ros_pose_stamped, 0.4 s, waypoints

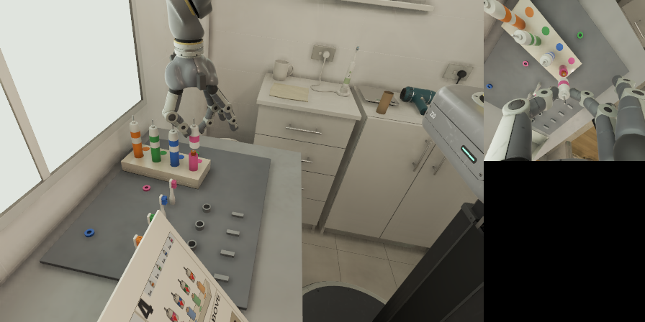R 623 -126 185, -4 -3 -100, -75 -66 5, 15, tips 0 -21 175, 30 95 176, 0 18 177, -30 95 176. Base. Camera 429 451 523, 9 -81 -58, -98 -18 10
pose: {position: {x: 0.6235, y: -0.1265, z: 0.1848}, orientation: {x: 0.910, y: -0.414, z: -0.014, w: 0.023}}
gripper: {position: 0.0153}
thumb: {thumb_x: 0.0000, thumb_y: -0.0211, thumb_z: 0.1750}
index: {index_x: 0.0303, index_y: 0.0950, index_z: 0.1765}
middle: {middle_x: 0.0000, middle_y: 0.0175, middle_z: 0.1769}
ring: {ring_x: -0.0303, ring_y: 0.0950, ring_z: 0.1764}
base: {forward: 0.0000, left: 0.0000, turn_left: 0.000}

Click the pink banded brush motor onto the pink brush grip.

pose: {position: {x: 0.6302, y: -0.1376, z: 0.1778}, orientation: {x: 0.906, y: -0.422, z: -0.010, w: 0.022}}
gripper: {position: 0.0008}
thumb: {thumb_x: 0.0000, thumb_y: -0.0044, thumb_z: 0.1687}
index: {index_x: 0.0303, index_y: 0.0947, index_z: 0.1767}
middle: {middle_x: 0.0000, middle_y: -0.0086, middle_z: 0.1650}
ring: {ring_x: -0.0303, ring_y: 0.0945, ring_z: 0.1767}
